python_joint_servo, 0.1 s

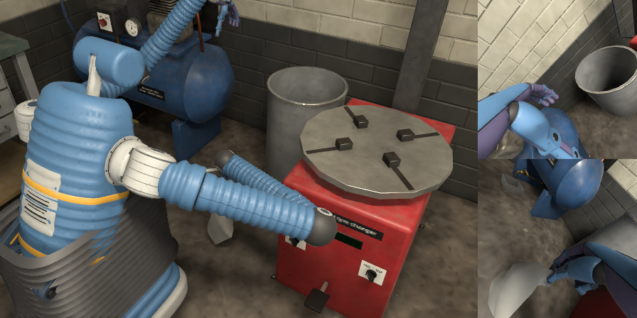R joints 77 60 -79 135 31 -61 52, 575 -171 380, 0 0 -100, 87 50 0, 0, tips 16 45 143, 23 61 141, 8 57 142, -9 36 58. L joints 109 9 -36 84 34 -115 39, 902 22 922, 0 0 -100, -100 0 0, 116, tips 15 27 139, 23 -111 142, 6 -111 142, -11 -112 137. Torso joints 29. Camera -512 -952 1584, 66 43 -62, 54 -84 -1
right.servo_j([1.350, 1.053, -1.375, 2.348, 0.536, -1.060, 0.905])
right.gripper.move(0.000)
right.move_thumb(0.016, 0.045, 0.143)
right.move_index(0.023, 0.061, 0.141)
right.move_middle(0.008, 0.057, 0.142)
right.move_ring(-0.009, 0.036, 0.058)
left.servo_j([1.909, 0.149, -0.635, 1.472, 0.588, -2.015, 0.682])
left.gripper.move(0.116)
left.move_thumb(0.015, 0.027, 0.139)
left.move_index(0.023, -0.111, 0.142)
left.move_middle(0.006, -0.111, 0.142)
left.move_ring(-0.011, -0.112, 0.137)
torso.move(0.029)

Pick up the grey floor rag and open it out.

right.servo_j([1.380, 1.029, -1.350, 2.321, 0.564, -1.105, 0.924])
right.move_thumb(0.019, 0.085, 0.129)
right.move_index(0.021, 0.044, 0.135)
right.move_middle(0.006, 0.036, 0.132)
left.servo_j([1.907, 0.149, -0.636, 1.473, 0.588, -2.014, 0.682])
